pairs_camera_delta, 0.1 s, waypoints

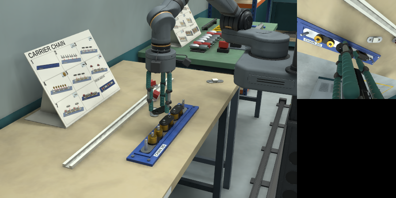R 40 25 1301, 0 92 39, -70 -28 66, 48. Base. Camera 1471, 0 -92 -39

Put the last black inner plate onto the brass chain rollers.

position x=-17 y=+29 z=-53 rotation rx=-0.4 ry=-11.6 rz=-4.3 grip=-9 | base forward=+0 left=+0 turn_left=+0.0
